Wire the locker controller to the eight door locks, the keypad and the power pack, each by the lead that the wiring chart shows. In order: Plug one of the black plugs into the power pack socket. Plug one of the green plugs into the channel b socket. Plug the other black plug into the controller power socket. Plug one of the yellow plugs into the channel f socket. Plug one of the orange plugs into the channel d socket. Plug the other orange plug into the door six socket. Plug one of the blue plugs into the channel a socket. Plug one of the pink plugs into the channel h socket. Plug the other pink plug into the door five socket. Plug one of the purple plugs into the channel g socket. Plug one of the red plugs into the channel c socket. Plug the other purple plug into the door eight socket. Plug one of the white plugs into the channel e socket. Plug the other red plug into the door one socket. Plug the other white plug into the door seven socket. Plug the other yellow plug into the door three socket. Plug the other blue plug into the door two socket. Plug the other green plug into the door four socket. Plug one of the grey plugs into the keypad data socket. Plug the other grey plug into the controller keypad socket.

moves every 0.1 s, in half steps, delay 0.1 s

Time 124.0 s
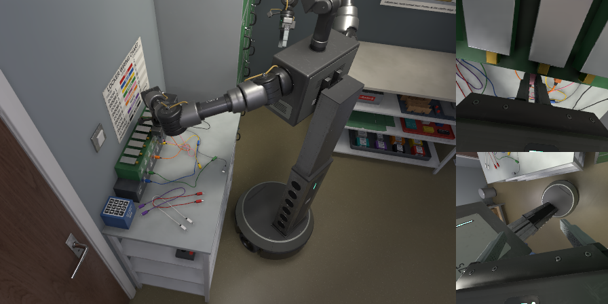C551 R579721602491583445504555583110e648639653 L431806515497600500518500598011e458716465

L476498503
L476498503
L476498503
L479498503
L486498500
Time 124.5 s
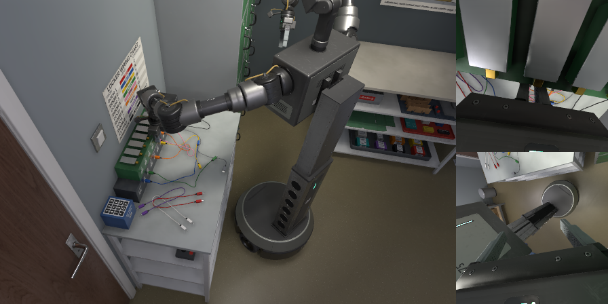C551 R580720602491583445504555583110e648639653 L427806516498600500519500598011e457717468

L491498499
L499498497
L502498497
L503498495
hold
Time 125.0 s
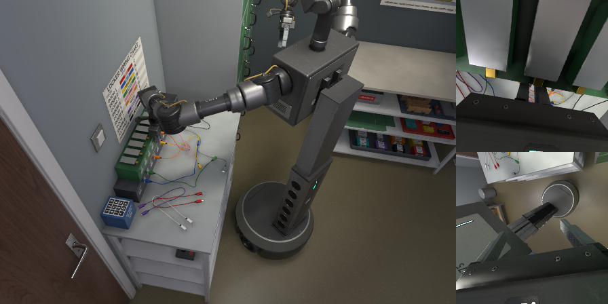C551 R579721602491583445504555583110e648639653 L427806516497600500518500598011e458717467

hold
L504498498500500500514
L504498498500500500513
hold
hold
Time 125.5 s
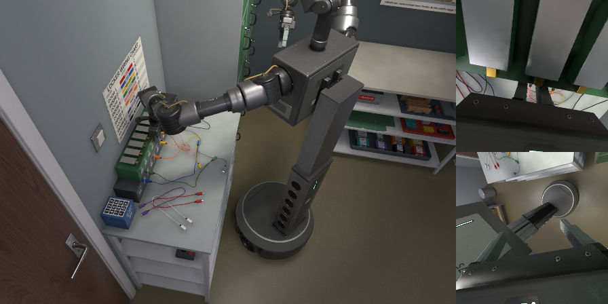C551 R579721602491583445504555583110e648639653 L428806516496600501518500598024e458717466

hold
hold
L504492498
L513476492
L526468474500498500500
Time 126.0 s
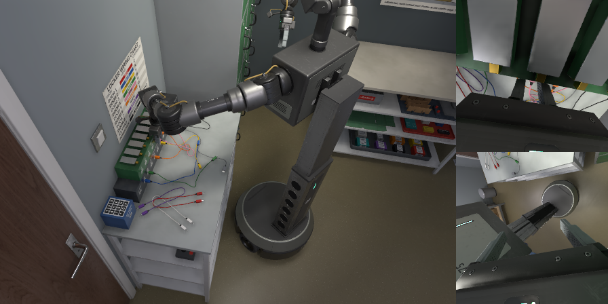C551 R579721602491583445504555583110e648639653 L428805515496600500518500598024e458716466

L545472450
L558488426501496503496
L565508409503490507500
L561524397506484509500
L548532390506478513500
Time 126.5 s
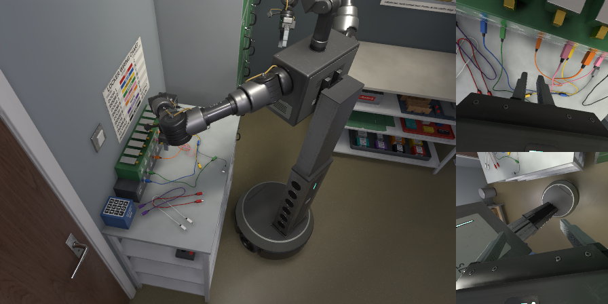C551 R579721602491583445504555583110e648639653 L442802498492600501513500599020e464710447

L531536388505472518500
L512538391507466522500
L492538389507460526500
L473536389503458528500
L453534393500456529500
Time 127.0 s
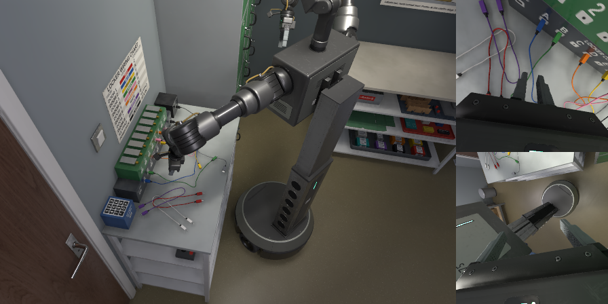C551 R579721602491583445504555583110e648639653 L446812468473596501482494598020e476699427

L436534400499456531500
L422534411497460529500
L414532424496466524500
L414528438495472518500
L420522454496478514500
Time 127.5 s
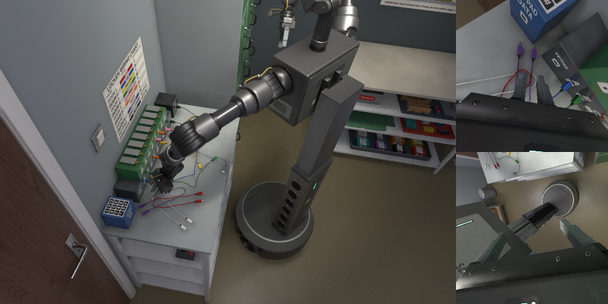C551 R579721601491583445504555583110e648639653 L427821444453587485450488586020e476702428

L437520468496484509500
L460522481497492505500
L479518491498496503500
L492508497
hold
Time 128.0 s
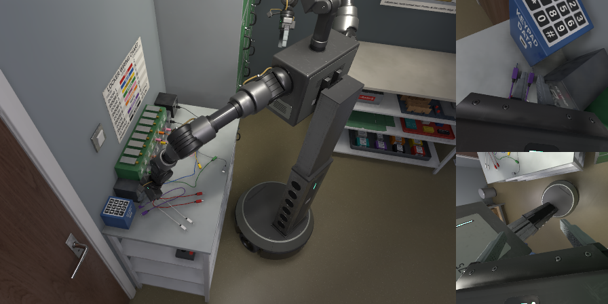C551 R579721602491583445504555583110e648639653 L415826437449583478442486581020e473711433

hold
hold
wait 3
L501516503500502500500
L498534506500506500500e488526521
L496542507e488534526
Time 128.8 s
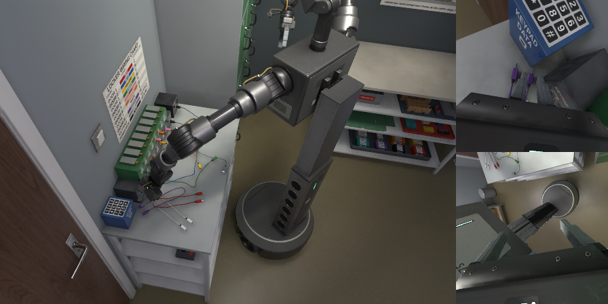C551 R579721602491583445504555583110e648639653 L415827437449583478443486581020e473712433

L491536506
L499528502500502500500
L501516503
hold
L500500500
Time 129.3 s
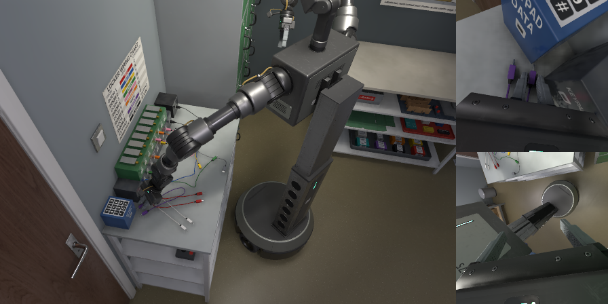C551 R579721602491583445504555583110e648639653 L414836439448583480446486583020e471719438

hold
L500500500500500500480
hold
L500500500
hold
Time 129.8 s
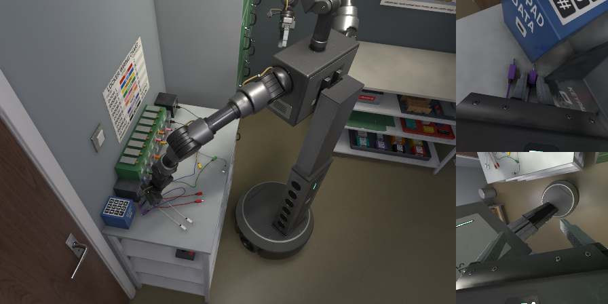C551 R579721602491583445504555583110e648639653 L414836438448583480445486583020e471719438

hold
hold
hold
hold
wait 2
L514484504500502500500
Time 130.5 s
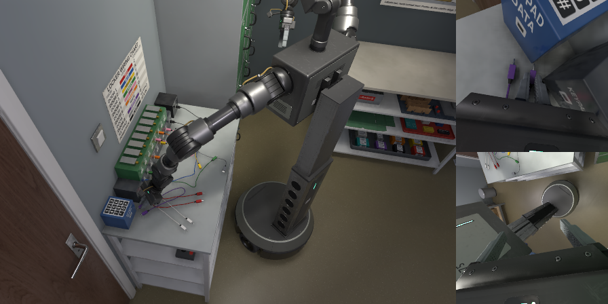C551 R579721602491583445504555583110e648639653 L414836439448583480445486583011e471719438

L529468510500510500500
L556456517502528497500
L583452526506546492500
L603454539508562488500
L616460553505574484500
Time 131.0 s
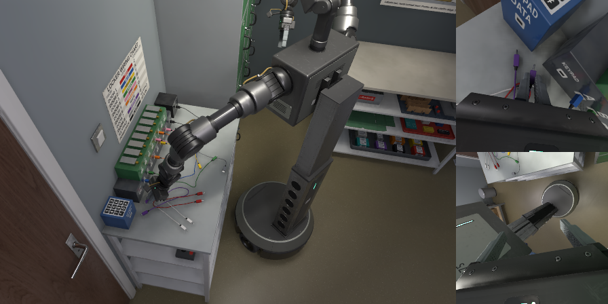C551 R579721602491583445504555583110e648639653 L425828442448585491462486591011e475708430

L618468564503578485500
L616476572501578484500
L611480578498574484500
L607484580497570486500
L607490588496566488500
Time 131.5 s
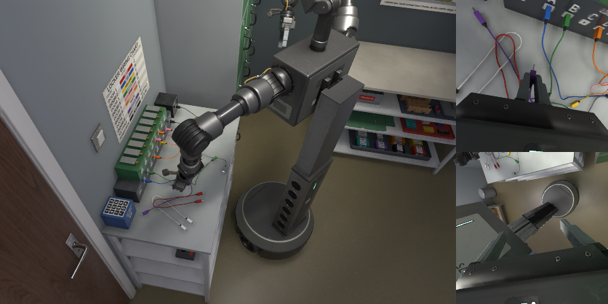C551 R579721602491583445504555583110e648639653 L456819460465591523527486595011e480695423

L603492594495560489500
L596490602494554491500
L588488606496548492500
L583488610497542493500
L577488613496536495500
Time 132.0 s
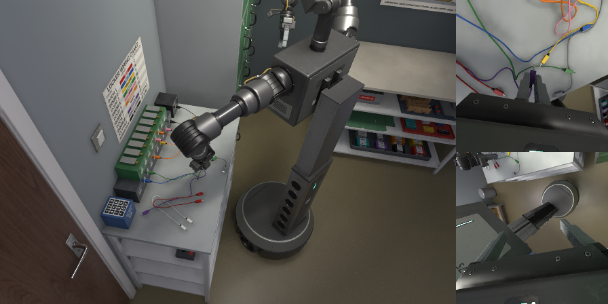C551 R579721601491583445504555583110e648639653 L482816485488594531571486569011e478700426

L560490623499526497500e460580567
L539494633503514499500
L513498629503500502500
L492500614503488507500
L456498593507472512500
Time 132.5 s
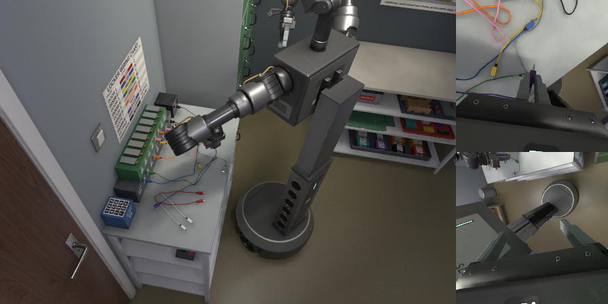C551 R579721601491583445504555583110e648639653 L496814518496594533583485554011e467720445

L425498570508456517500
L398500550507442522500
L387502533505434525500
L411502518501450520500e485512567
L447502508498470513500e489506550
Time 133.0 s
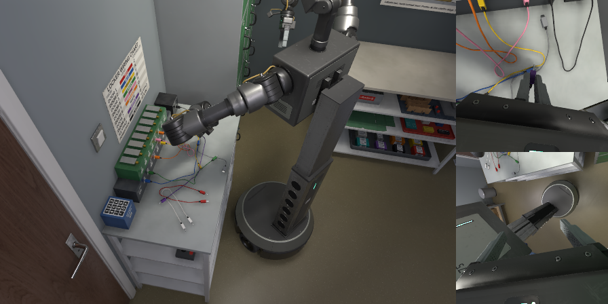C551 R579720601491583445504555583110e648639653 L475814536466589530554492584011e462729465

L466504501497480508500e491504535
L471506497498482506500
L471504497498484506500
L470504502498484506500e506524516
L470504506498484506500e521552504
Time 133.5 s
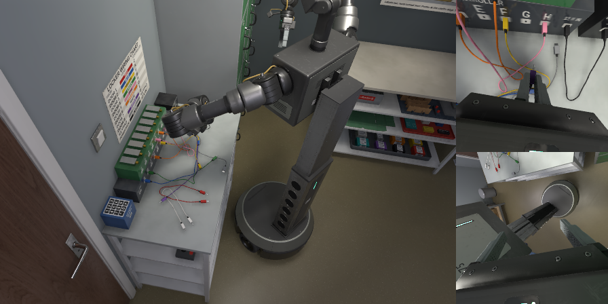C551 R579721602491583445504555583110e648639653 L464815538454586521536497593011e460731474

L469506503498484506500e538578489
L438518500498482506500e533556476
L405532499498482506500
L403536505499488504500
L425534508
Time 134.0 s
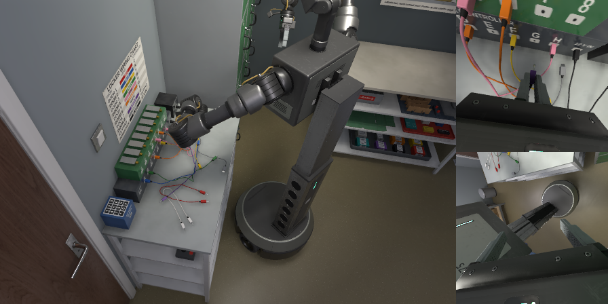C551 R579720602491583445504555583110e648639653 L449819539447584511520500598011e466743472

L453524510502500501500
L477514506
L493506503
hold
hold
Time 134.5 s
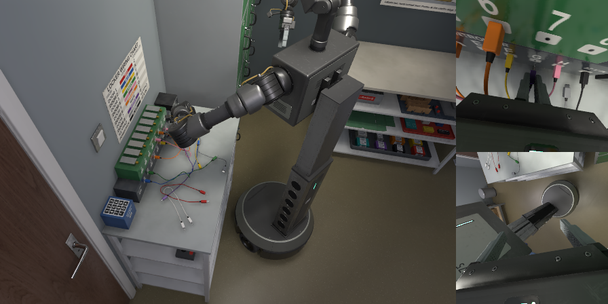C551 R579721602491583445504555583110e648639653 L437825540446584510518500598011e466743472

hold
hold
hold
hold
hold
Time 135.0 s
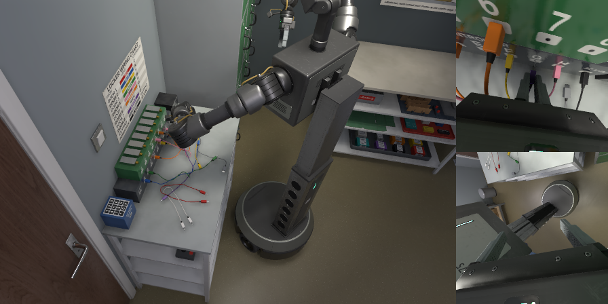C551 R579721602491583445504555583110e648639653 L437825540446584510518500598011e466742472

L497500501
L493500500
L489500502
L486498503
L482498505
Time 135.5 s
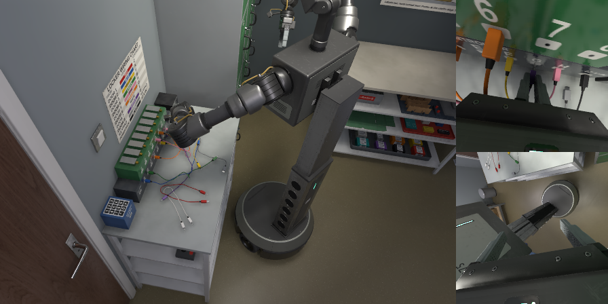C551 R579721602491583445504555583110e648639653 L435825540446584510518500598011e466742472

L478498505
L476496503
L477496502
L479496503
hold
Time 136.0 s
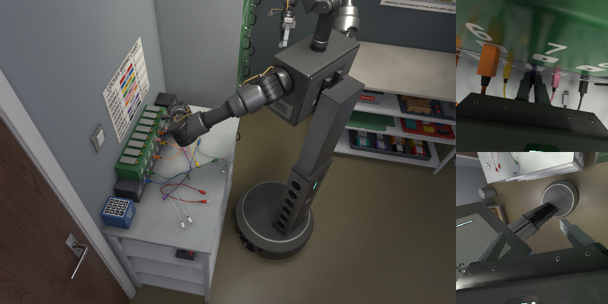C551 R580720601491583445504555583110e648639653 L432825541448585510519500598011e466742473

L494496501
L501496498
L506496499
L508496498
L508496498
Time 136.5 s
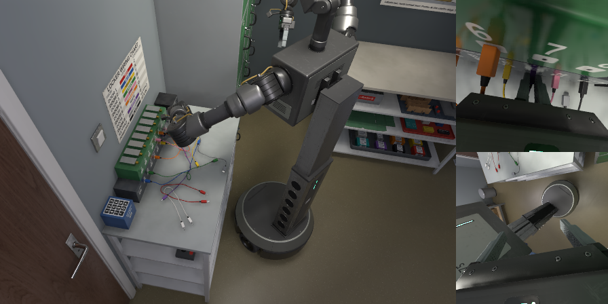C551 R578721602491583445504555583110e648639653 L432825541447584510518500598011e466742473

hold
hold
L508496498
L508496498500500500515
hold
hold
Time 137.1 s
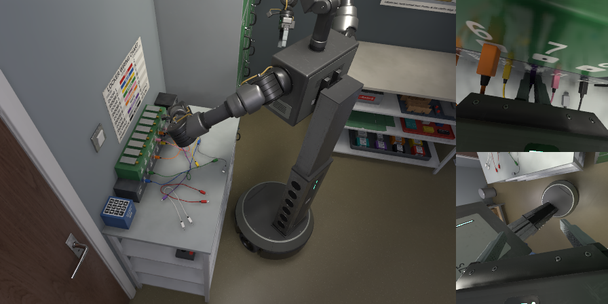C551 R579721602491583445504555583110e648639653 L432825541446584510518500598017e466742472

hold
L503500499
L511488498
L522468495
L542442491500504500500e491480492
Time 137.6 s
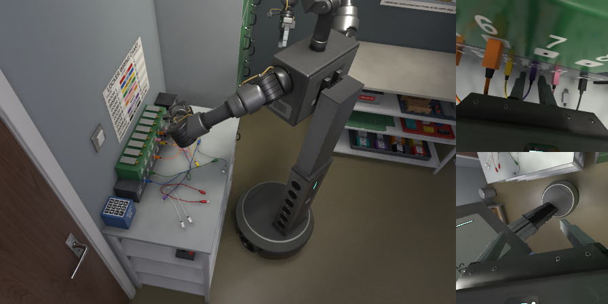C551 R579721602491583445504555583110e648639653 L434824541446584510518500598026e466742472

L556420484498512499500e488470490
L559410472498528499500e489454459
L557414461499544497500
L548434453498558496500
L537456450498566496500
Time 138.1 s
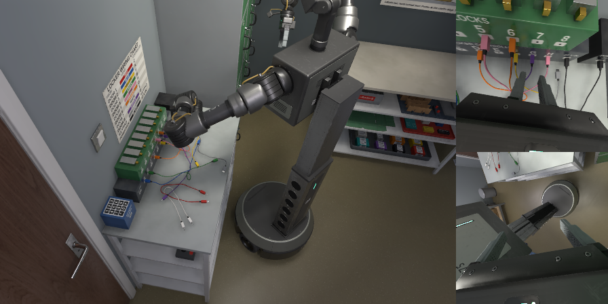C551 R579721602491583445504555583110e648639653 L448804535450584520537500593026e464731461

L531470449498574496500
L527478451499584497500
L524486453499592497500
L521496449498594499500
L519504446498596499500
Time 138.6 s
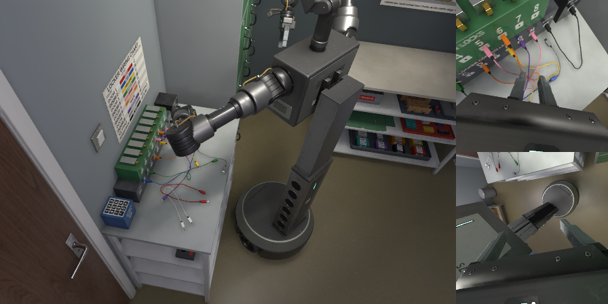C551 R579720601491583445504555583110e648639653 L456796521477586545589500545026e472707434

L514510442498596499500
L515516438497596501500
L520518437497596501500
L524520439496594499500
L524526442496594502500
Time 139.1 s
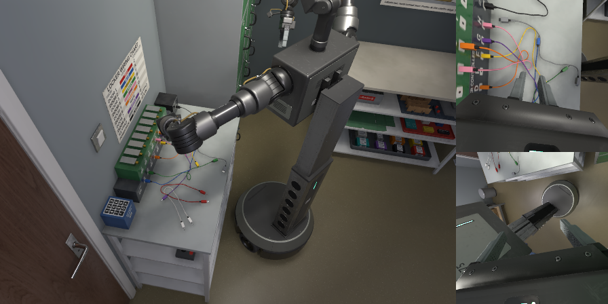C551 R579721601491583445504555583110e648639653 L461799505520588544591501458026e474702431

L525534440496596502500
L531542434496596502500
L535548429498594503500
L538554424497594505500e488532528
L544558419497592505500
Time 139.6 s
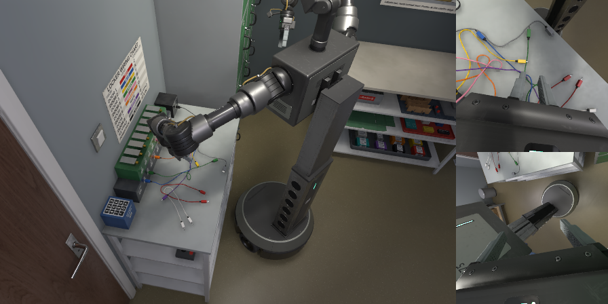C551 R579721602491583445504555583110e648639653 L469809488544589513526501403026e470714438

L549554415498580503500
L552548414499564502500
L545538422501544503500
L537530433501526503500
L523522455499512502500
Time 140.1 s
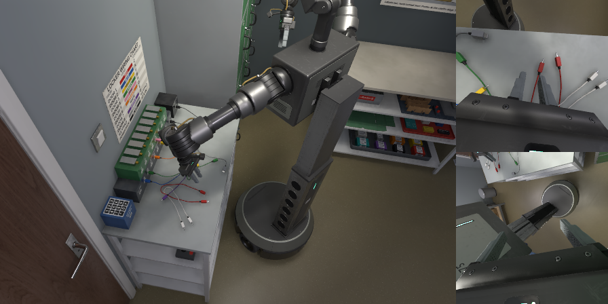C551 R579721602491583445504555583110e648639653 L481823466540590483460500408026e471717438

L511516476
L504510491500500500500
hold
hold
L502498501
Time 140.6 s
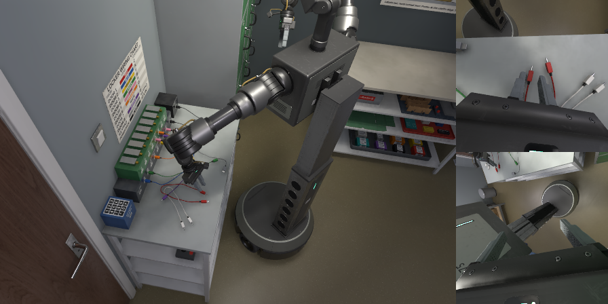C551 R579721602491583445504555583110e648639653 L484826459538590481456500410026e472717436

hold
hold
hold
L500518500
L500538500
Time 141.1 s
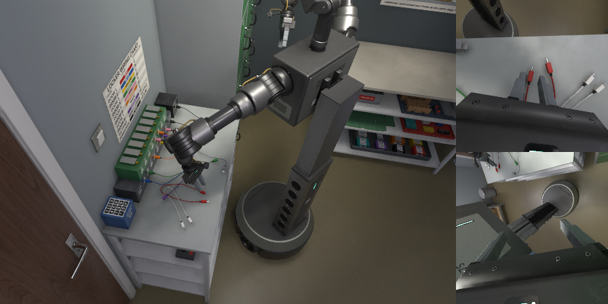C551 R579721602491583445504555583110e648639653 L485827459538591481456500410026e472717436

L498546499
L497542501
L499530502
L502516501500500500474
hold
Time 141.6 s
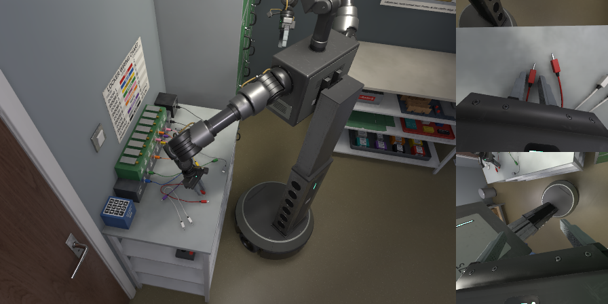C551 R579721602491583445504555583110e648639653 L484837459538590481456500410026e472724440

hold
hold
L500498500
L498482499500498500500
L498462499500492500500
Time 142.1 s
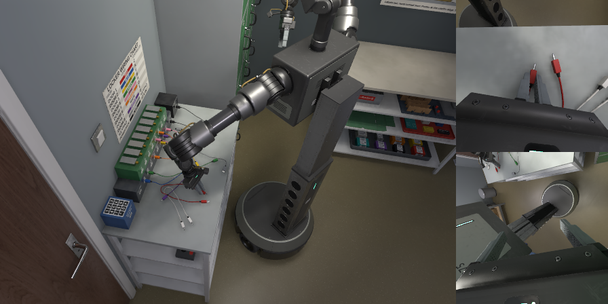C551 R579721602491583445504555583110e648639653 L484837460539590481456500410011e472725440

L498440503500474500500
L494422506500454500500
L486424510500432500500
L476438518502416501500
L464454522503410499500
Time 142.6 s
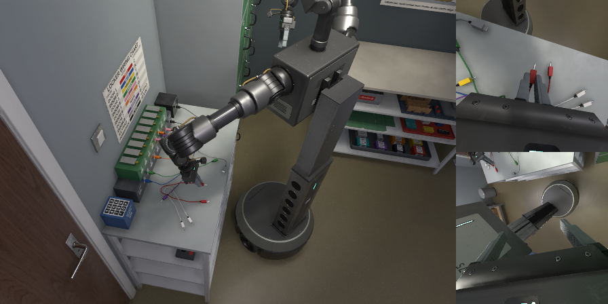C551 R579721602491583445504555583110e648639653 L482819461542591498496499400011e473710432

L452468526501410498500
L447480530501408498500
L445488533502408501500
L440494532501410503500
L439498534500410500500
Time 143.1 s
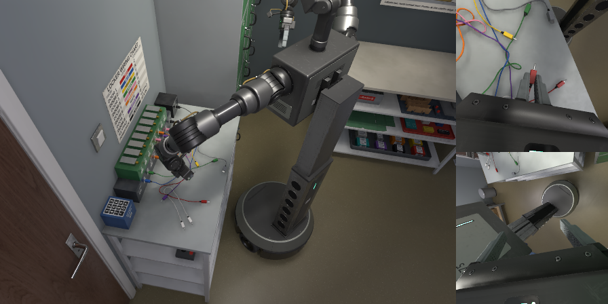C551 R579721602491583445504555583110e648639653 L469813469529591531572500431011e477696427

L441498535500408500500
L446498534501408503500
L449498531501408503500
L450502529502408501500
L449506531500408500500
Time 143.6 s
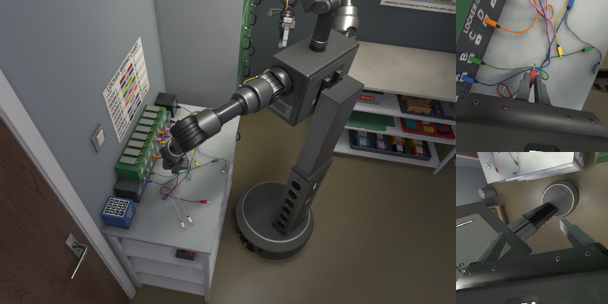C551 R579721602491583445504555583110e648639653 L454812478496591542600500510011e478694426

L450508532500408500500
L451514530499408502500
L454522527499410502500
L452530529500414500500
L452534529500420500500
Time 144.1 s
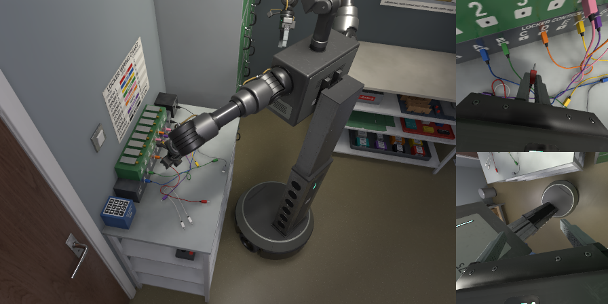C551 R579721602491583445504555583110e648639653 L441816486465591525558500582011e475702429

L453538524500438500500e475566548
L455540518497458501500
L463528512497476501500
L477516506500490500500
L489506502
